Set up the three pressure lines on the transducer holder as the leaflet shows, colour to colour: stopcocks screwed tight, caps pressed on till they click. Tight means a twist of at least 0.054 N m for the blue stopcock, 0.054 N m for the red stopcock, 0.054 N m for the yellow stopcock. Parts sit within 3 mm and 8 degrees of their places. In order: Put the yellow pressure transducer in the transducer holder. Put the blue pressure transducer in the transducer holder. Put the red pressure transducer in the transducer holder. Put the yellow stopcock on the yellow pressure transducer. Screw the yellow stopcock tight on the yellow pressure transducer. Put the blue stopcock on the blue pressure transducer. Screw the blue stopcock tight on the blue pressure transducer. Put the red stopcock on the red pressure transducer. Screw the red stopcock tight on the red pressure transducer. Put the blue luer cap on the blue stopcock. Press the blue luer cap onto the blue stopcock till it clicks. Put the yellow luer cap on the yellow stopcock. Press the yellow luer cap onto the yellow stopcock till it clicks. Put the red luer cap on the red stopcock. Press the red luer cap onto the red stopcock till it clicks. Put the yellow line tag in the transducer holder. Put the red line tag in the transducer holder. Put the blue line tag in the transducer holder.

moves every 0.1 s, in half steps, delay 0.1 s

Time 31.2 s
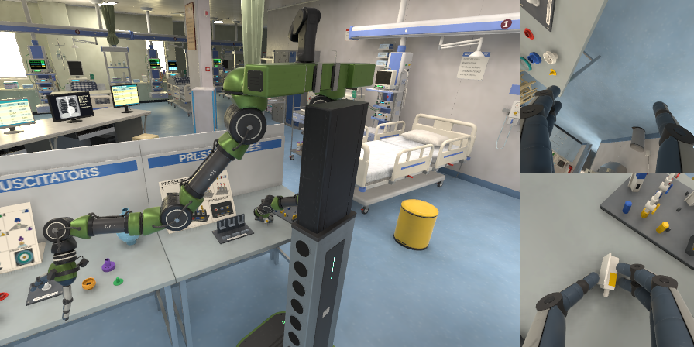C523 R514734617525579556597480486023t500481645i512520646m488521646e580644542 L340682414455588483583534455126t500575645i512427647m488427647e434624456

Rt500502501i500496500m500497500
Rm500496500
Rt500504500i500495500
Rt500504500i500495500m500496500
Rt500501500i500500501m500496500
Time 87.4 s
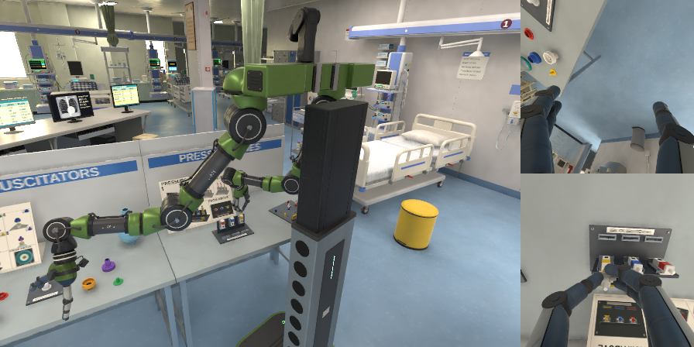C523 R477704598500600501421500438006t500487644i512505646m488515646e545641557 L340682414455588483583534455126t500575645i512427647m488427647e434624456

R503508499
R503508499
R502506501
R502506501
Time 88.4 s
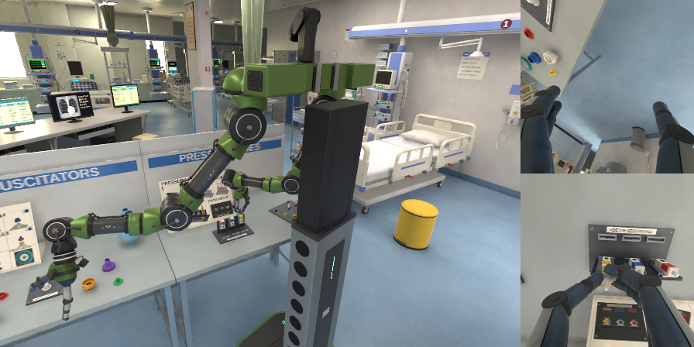C523 R477706598499600501422500438006t500487644i512505645m488515646e545641557 L340682414455588483583534455126t500575645i512427647m488427647e434624456

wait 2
Rt500504499i500499500m500493498
Rt500501500i500499500m500499500
Rt500499500i500501500m500501500
Rt500498500i500503500m500502500
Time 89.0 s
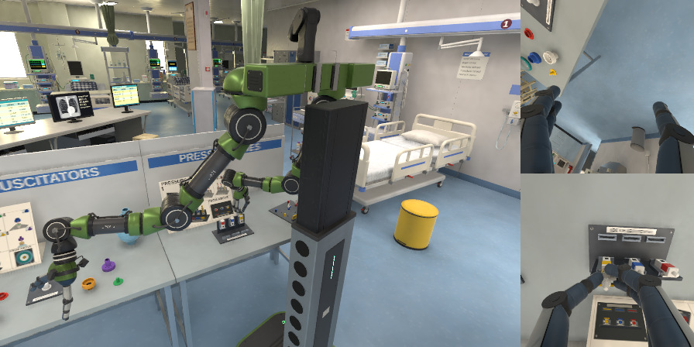C523 R477706598499600501421500438007t500486644i512505646m488516647e545641557 L340682414455588483583534455126t500575645i512427647m488427647e434624456

Rt500496500i500505500m500503500
Rt500493500i500511500m500506499
Rt500490501i500520501m500511500
Rt500493501i500516501m500507500
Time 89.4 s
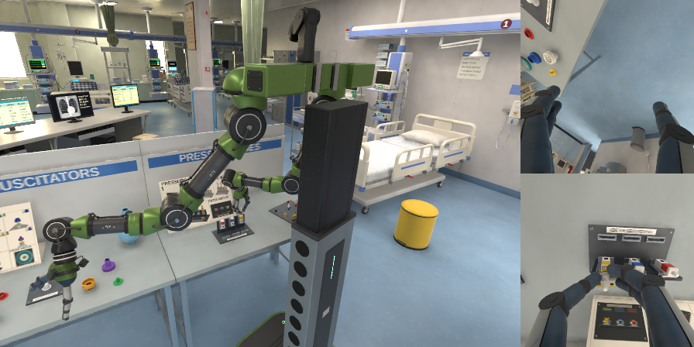C523 R477706598499600501422500438015t500482645i512510646m488519647e545641557 L340682414455588483583534455126t500575645i512427647m488427647e434624456

Rt500496501i500510501m500503501
Rt500498500i500503500m500499500
Rm500499500
hold
hold
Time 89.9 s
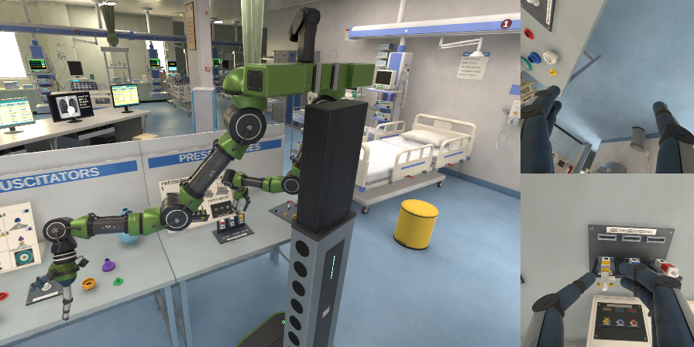C523 R477706598499600501422500438033t500474645i512525646m488525647e545641557 L340682414455588483583534455126t500575645i512427647m488427647e434624456

R509498493498478499500t500498500i500502500m500502500
R517498486498456499500t500495500i500505500m500504500
R524498469498434499500t500492500i500508500m500507500
R525498456498424499500t500496500i500504500m500503500
R519498441500424500500t500491500i500510500m500510500
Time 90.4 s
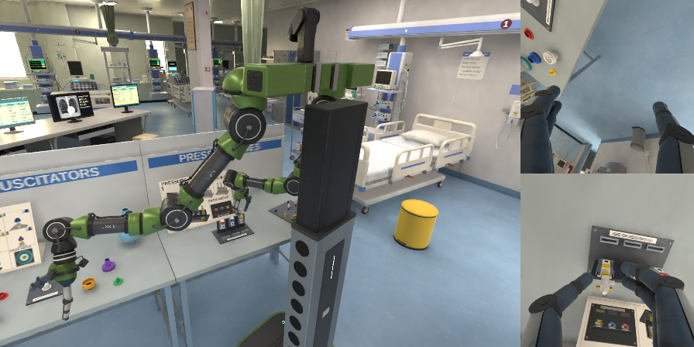C523 R479706596500600500433500426042t500470645i512529646m488529647e549642555 L340682414455588483583534455126t500575645i512427647m488427647e434624456

R512498431500430500500t500496500i500504500m500504500
R496498429500444500500t500489500i500511500m500511500
R483498432500460500500t500497500i500503500m500504500
R473498447t500490500i500510500m500511500
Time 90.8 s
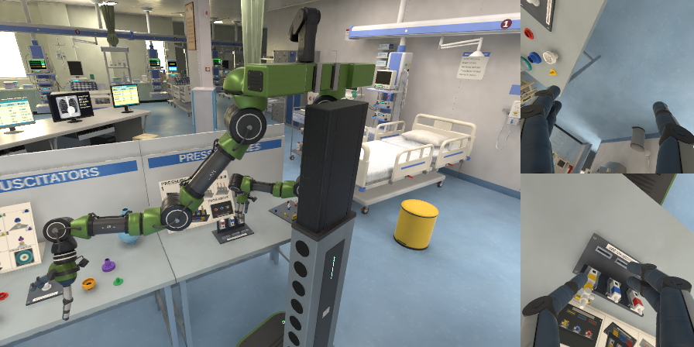C523 R481706586500600500465500406057t500462645i512537647m488536647e559644551 L340682414455588483583534455126t500575645i512427647m488427647e434624456

R470498463t500484500i500516500m500516500
R468498484t500483500i500518500m500517500
R466498499
R469498511
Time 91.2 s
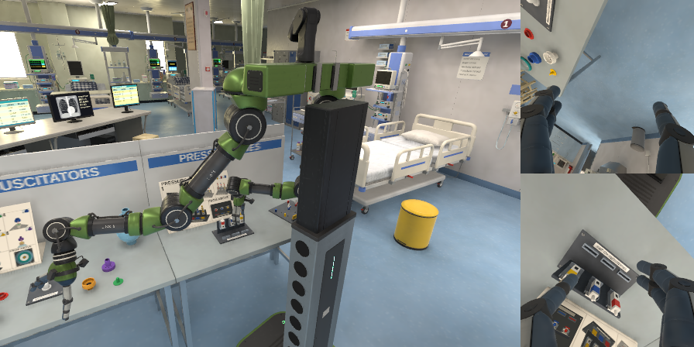C523 R476706580500600500475500403089t500446646i512552647m488552647e557644550 L340682414455588483583534455126t500575645i512427647m488427647e434624456

R472498519t500498500
R478498526
R485498531
R494500534
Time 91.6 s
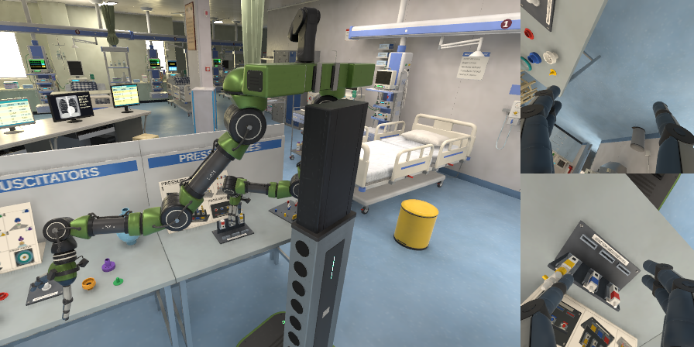C523 R471706581500600500475500403097t500443646i512558647m488557647e552643551 L340682414455588483583534455126t500575645i512427647m488427647e434624456

R505500535t500496499
R515500532t500496499
R524500525
R530500517
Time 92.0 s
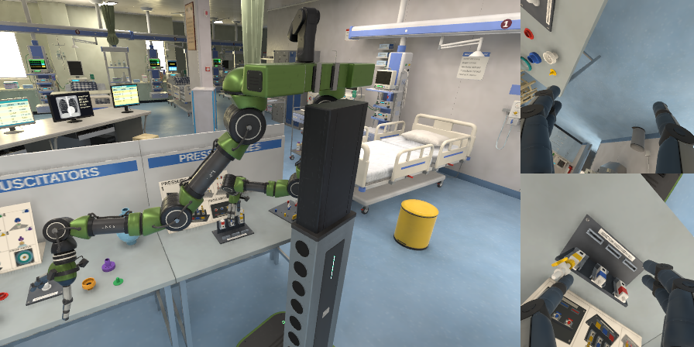C523 R470706587500600500475500403098t500442646i512558647m488557647e550643552 L340682414455588483583534455126t500575645i512427647m488427647e434624456

R533500510t500500501
R533500499t500500501
R533500490t500501500
R528500479
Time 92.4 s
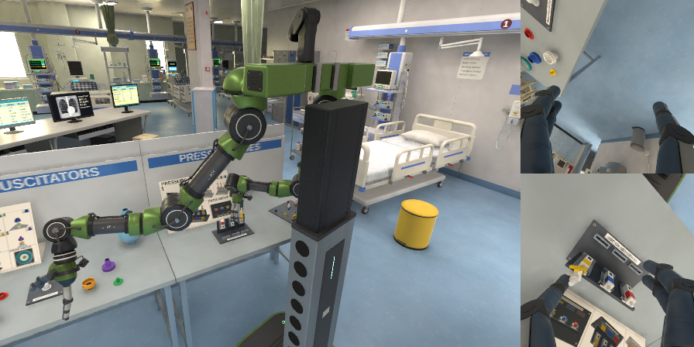C523 R474706589500600500475500403100t500440646i512558647m488557647e554643552 L340682414455588483583534455126t500575645i512427647m488427647e434624456

R523500473
R513500469
R505502467
R491502470t500502500
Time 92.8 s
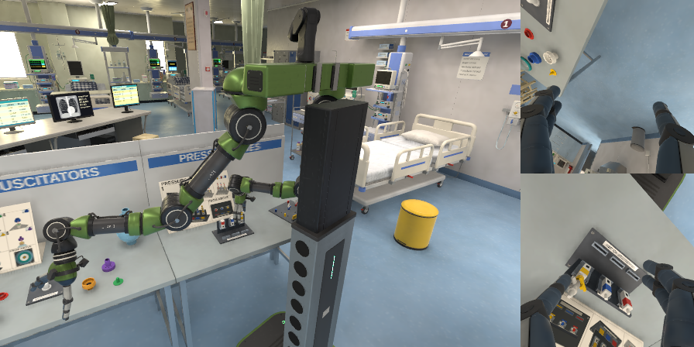C523 R478706585500600500475500403101t500440645i512558647m488557647e558644551 L340682414455588483583534455126t500575645i512427647m488427647e434624456

R483502473
R476500481
R471500487
R468500499t500502501
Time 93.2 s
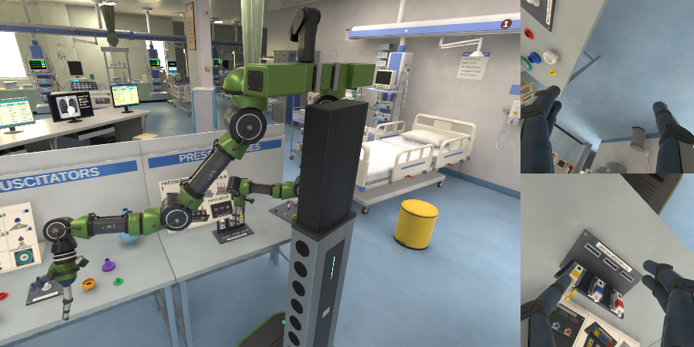C523 R476707581500600500474500403100t500440645i512558647m488557647e557644550 L340682414455588483583534455126t500575645i512427647m488427647e434624456

R467500510
R472500521
R482500527t500499500
R492498529t500498500
